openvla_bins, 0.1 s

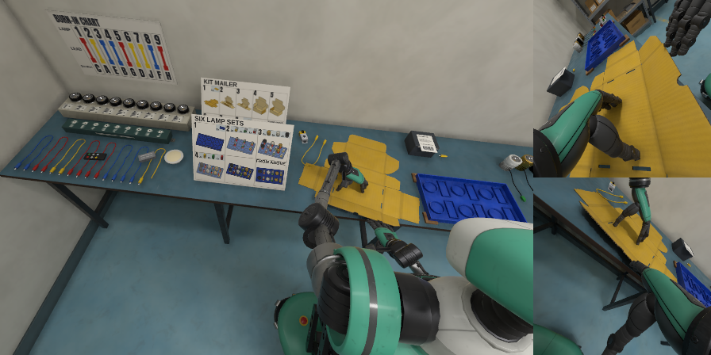R 418 265 969, -5 57 82, 10 -81 58, 96, tips 15 -37 106, 26 139 101, 7 145 110, -17 141 102, -37 121 87. L 381 55 1121, -3 57 82, -100 -4 -1, 96, tips 16 6 124, 21 -106 124, 4 -106 125, -13 -107 122, -28 -104 102. Base. Camera 1746, 5 -57 -82

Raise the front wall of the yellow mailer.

128 128 128 128 128 128 255 128 128 128 128 128 128 126 129 127 128 128 128 128 128 128 128 128 128 128 128 128 255 128 128 128 128 128 128 128 128 128 128 128 128 128 128 128 128 128 128
